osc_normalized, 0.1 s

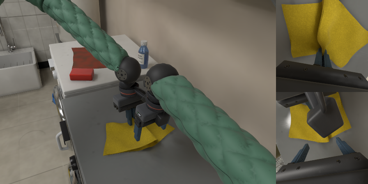R 662 212 73, -1 14 -99, 99 11 0, 90. L 649 333 15, 2 -14 -99, -99 -11 0, 4. Camera 409 -194 560, 36 73 -58, 90 -43 3

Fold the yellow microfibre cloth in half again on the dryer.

[-0.002, 0.015, 0.001, 0.000, 0.000, 0.000, -0.64, 0.000, 0.010, 0.016, 0.000, 0.000, 0.000, 1.00]
